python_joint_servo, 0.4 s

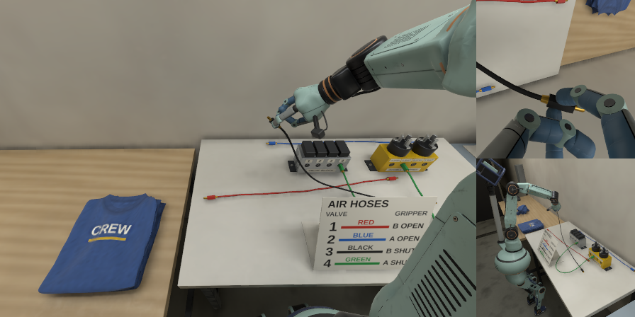R joints 22 4 106 49 61 -99, 477 -21 311, 39 51 -77, 46 61 64, 19, tips 0 28 102, 12 2 143, -11 4 142. Torso joints 281. Base. Camera 49 193 670, 66 -15 -74, -22 -98 0
arm.servo_j([0.387, 0.064, 1.858, 0.852, 1.068, -1.722])
arm.gripper.move(0.019)
arm.move_thumb(0.000, 0.028, 0.102)
arm.move_index(0.012, 0.002, 0.143)
arm.move_middle(-0.011, 0.004, 0.142)
torso.move(0.281)
base.move(0.000, 0.000, 0.000)

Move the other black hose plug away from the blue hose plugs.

arm.servo_j([0.120, 0.163, 1.857, 0.636, 0.804, -1.419])
arm.gripper.move(0.004)
arm.move_index(-0.005, 0.000, 0.133)
arm.move_middle(0.005, 0.001, 0.134)
